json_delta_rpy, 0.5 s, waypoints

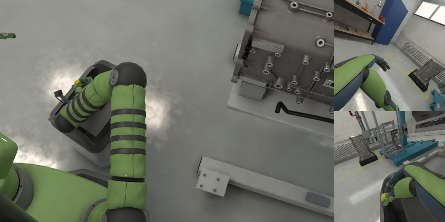R 543 149 544, 47 53 -70, 75 -66 0, 18, tips 14 23 147, 23 56 144, 6 56 144. L 571 405 805, 79 -39 -47, -43 -90 2, 118, tips 15 27 141, 23 -110 144, 6 -110 144. Camera -130 -413 2358, 35 11 -93, 31 -95 0

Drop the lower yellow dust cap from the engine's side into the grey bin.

{"right": {"position": {"x": -0.4, "y": 0.7, "z": 0.1}, "grip": 0.22, "thumb": {"thumb_x": -0.7, "thumb_y": -3.2, "thumb_z": -0.1}, "index": {"index_x": 0.1, "index_y": 3.7, "index_z": -0.7}, "middle": {"middle_x": -0.1, "middle_y": 3.5, "middle_z": -0.7}}, "left": {"position": {"x": 0.0, "y": -0.1, "z": 0.0}, "rotation": {"roll": 0.1, "pitch": -0.1, "yaw": 0.0}}}
